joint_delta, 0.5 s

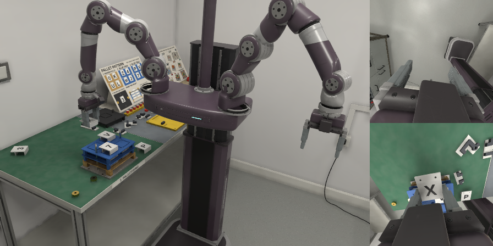R joints 59 26 25 121 -1 8 32, 208 -436 183, 0 -1 -100, -100 0 0, 52. L joints 72 23 -1 117 0 40 -72, 173 528 324, 0 0 -100, 0 -100 0, 94. Torso joints 848. Base. Camera 1167 547 817, -80 -42 -43, -48 88 4

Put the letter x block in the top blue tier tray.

R391417578605522404587490 L500501500499501501499500 B500500500
